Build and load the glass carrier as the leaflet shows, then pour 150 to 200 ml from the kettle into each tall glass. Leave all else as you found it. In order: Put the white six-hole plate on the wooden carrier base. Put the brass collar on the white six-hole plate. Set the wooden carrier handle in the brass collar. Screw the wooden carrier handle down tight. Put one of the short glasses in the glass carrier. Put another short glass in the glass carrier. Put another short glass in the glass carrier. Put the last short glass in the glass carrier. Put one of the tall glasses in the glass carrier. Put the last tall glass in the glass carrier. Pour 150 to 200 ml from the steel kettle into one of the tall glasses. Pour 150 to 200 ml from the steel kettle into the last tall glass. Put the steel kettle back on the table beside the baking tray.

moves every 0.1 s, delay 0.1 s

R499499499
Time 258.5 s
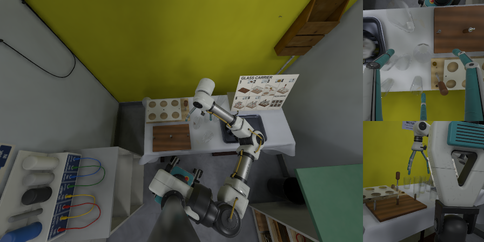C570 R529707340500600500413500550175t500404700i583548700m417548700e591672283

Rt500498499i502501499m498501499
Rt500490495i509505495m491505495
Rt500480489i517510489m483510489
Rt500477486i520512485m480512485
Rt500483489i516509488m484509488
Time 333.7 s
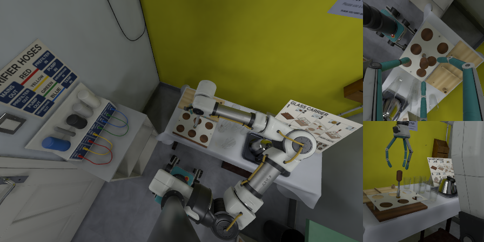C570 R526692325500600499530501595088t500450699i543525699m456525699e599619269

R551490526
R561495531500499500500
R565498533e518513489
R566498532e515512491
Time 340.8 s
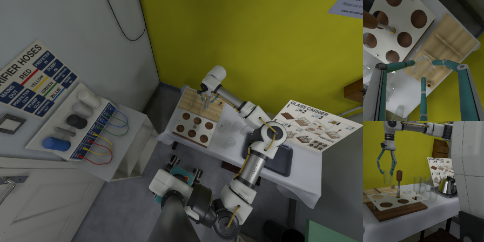C570 R544710361501600500528500596055t500466699i530518699m471517699e591636282

R433498472
R435500472i484488495
R439502473
R451505478
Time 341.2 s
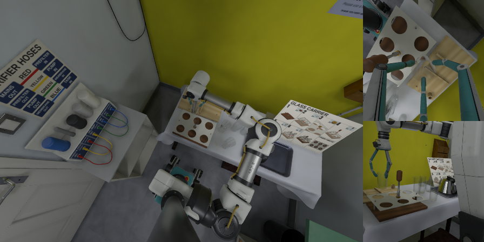C570 R520710352501600500528500596055t500466699i530517699m471517699e583634286

R468509486
R484510492e493502504
R493508497e497502502
hold
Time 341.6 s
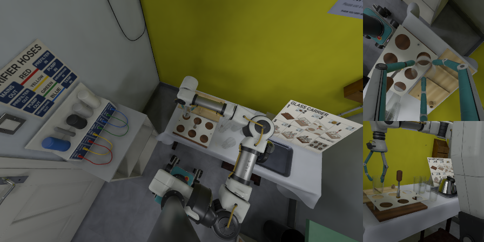C570 R510713347500600500528500596055t500466699i530517699m471517699e580635288

hold
hold
Ri483488495m515489496
hold
hold
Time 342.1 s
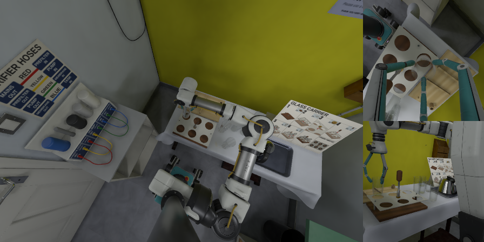C570 R510714347500600500528500596055t500466699i530517699m471517699e580635288

R500505500
R501513500
R502521500
R501525500
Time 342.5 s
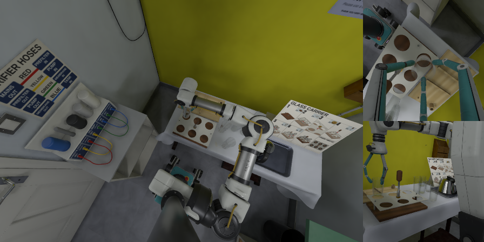C570 R510716347500600500528500596055t500466699i530517699m471517699e580637288

R500525500500501499500
R499522500
R499518500
R499514500500500500500
